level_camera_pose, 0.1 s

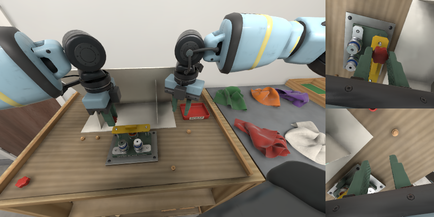R 65 287 316, 0 100 0, 90 0 -44, 34. L -166 280 265, 0 100 0, -8 0 100, 26. Base. Camera 1289, 0 66 75, 100 0 0
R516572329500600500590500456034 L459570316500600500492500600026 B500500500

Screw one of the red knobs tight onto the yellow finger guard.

L459570316500600500492500600000
